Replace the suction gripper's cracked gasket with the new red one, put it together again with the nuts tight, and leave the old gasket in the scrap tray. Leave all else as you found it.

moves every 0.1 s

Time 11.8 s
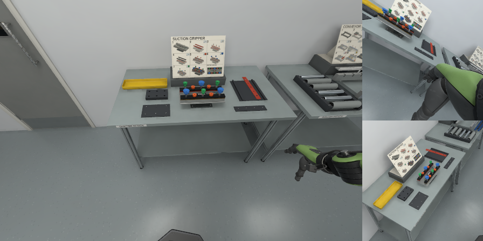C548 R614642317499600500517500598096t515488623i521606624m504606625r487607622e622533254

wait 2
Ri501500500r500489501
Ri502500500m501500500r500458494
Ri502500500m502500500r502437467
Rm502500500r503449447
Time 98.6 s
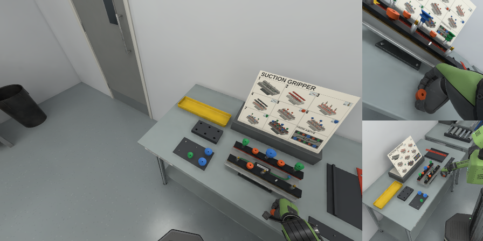C548 R600683281500600500565500576025t515527624i524566625m507567625r490544555e588616190

Rt500495500i500506500m500506500r500498504
Rr500499505
Rr500499505
Rr500499506
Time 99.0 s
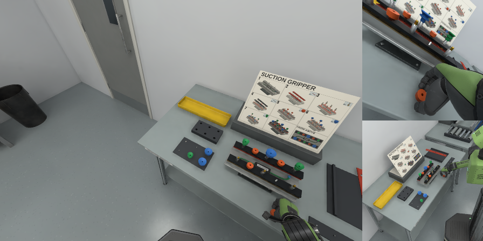C548 R600683281500600500565500576035t515522624i524572625m507572625r490542560e588616190

R500498500i499500500
R500488500500503500500r500499504
R500476500500507500500r500499502
R500466501500512500500
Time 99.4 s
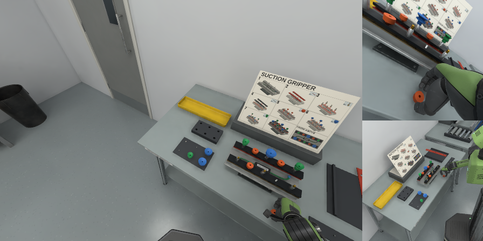C548 R600678281500600500568500573035t515522624i523572625m507573625r490541565e590614191

R500462500500517500500
R499463500500519500500
R499466501500519500500
R497468504500517500500
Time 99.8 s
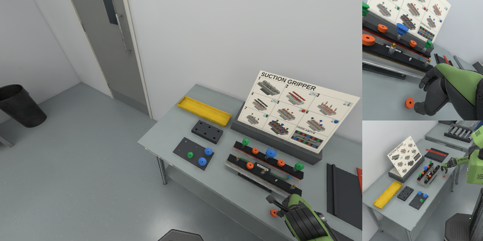C548 R600664281500600500584500554035t515522624i523572625m507573625r490540566e594613194

R495468509500514500500
R492472518499505500500
R488478525499495500500
R485486531500487500500
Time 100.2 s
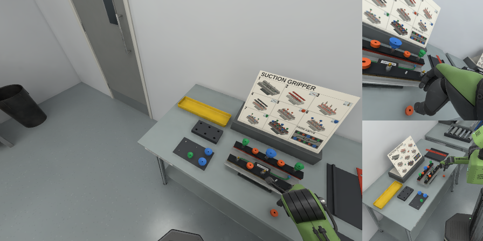C548 R597652288500600500589500546035t515522624i523572625m507573625r490540566e591621205

R483491534500482500500
R481494537500480500500
R479495540500480500500
R478495543500481500500
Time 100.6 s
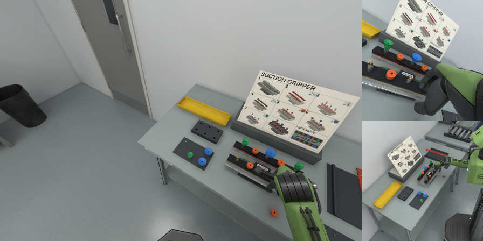C548 R589649303500600500574500568035t515522624i523572625m507573625r490540566e580629218

R477496544500481500500
R478499541501483500500
R481503536501485500500
R487512525501489500500
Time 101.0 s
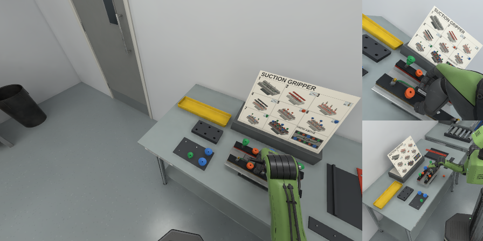C548 R581649319500600500555500584035t515522624i523572625m507573625r490540566e569635233

R492520515500492500500
R496523505500495500500
R498521501
R500513499
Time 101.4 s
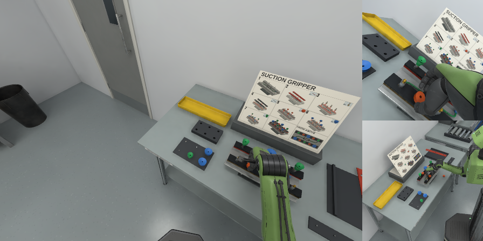C548 R579657324500600500548500588035t515522624i523572625m507573625r490540566e564636234

hold
R500500500
hold
R498500501500499500500t500502500i500497500m500497500
R488500506500494500500t500504500i500498500m500498500
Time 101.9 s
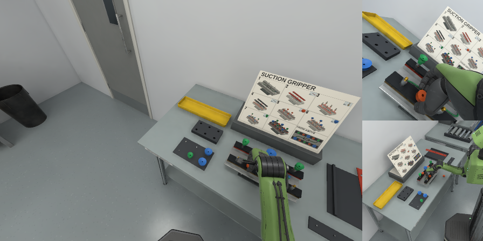C548 R578658324500600500547500588033t515523624i523571625m507571625r490540566e564636233

R481500512500491500500t500502500i500498500m500497500
R493499514501496500500t500504499i500498499m500498499
R512500512500504500500t499500500i500499500m500499500
R525500501500510500500
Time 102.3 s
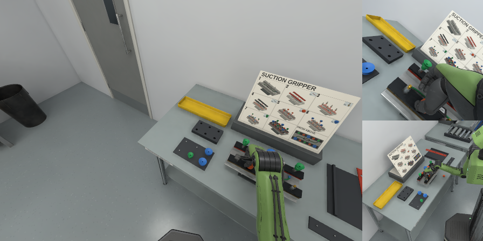C548 R578658329500600500545500589031t518523624i523569625m507569625r490540566e562636237

R528500490500512500500
R522501479500510500500t494503499
R512502473500506499500t486505500
R499502475500499500500t483510499
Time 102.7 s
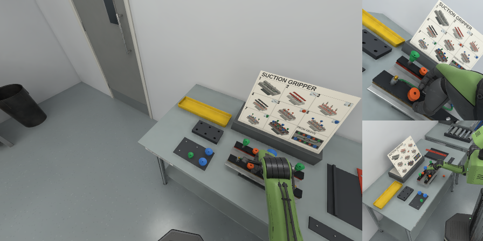C548 R584658321500600501556499583031t517523625i523569625m507569625r490540566e569635231

R484501484500494500500t494505499
R472499499500489500500t499501500
R469499511499487500500t502499500
R475500520499489500500i502489499
